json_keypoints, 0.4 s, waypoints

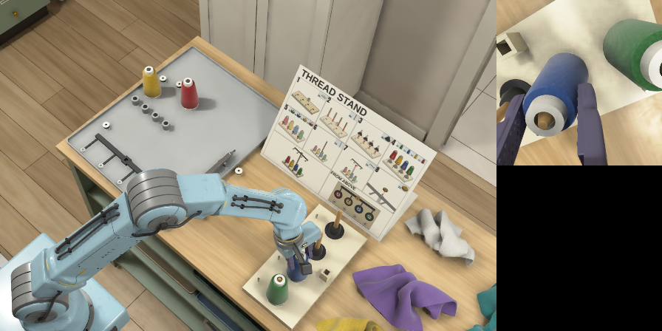R 512 -356 109, -9 -29 -95, -97 26 1, 42. Base. Camera -21 -639 1464, 42 34 -84, 66 -75 2
{"arm": {"points": [521.9, -320.8, 222.9, 541.7, -364.1, 108.4, 481.4, -348.0, 108.9]}, "base": [0.0, 0.0, 0.000]}

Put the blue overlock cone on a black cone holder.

{"arm": {"points": [520.8, -319.9, 222.4, 549.4, -366.0, 108.4, 473.4, -346.2, 108.4]}, "base": [0.0, -0.4, 0.000]}
